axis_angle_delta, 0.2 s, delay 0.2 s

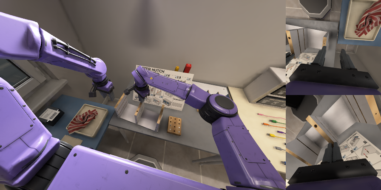R 472 114 180, 1 0 -100, 59 81 0, 6. L 410 306 229, 1 0 -100, 13 99 0, 46. Base. Head 14 52. Camera 121 18 695, 60 15 -79, 24 -97 0

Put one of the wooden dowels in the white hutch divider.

right position: 0.1 0.0 -1.3; rotation: -0.16 0.98 0.12 0.2; gripper: 0.0
left position: 0.1 0.0 -0.1; rotation: -0.28 0.96 0.01 0.1
base: 0.0 0.0 0.0
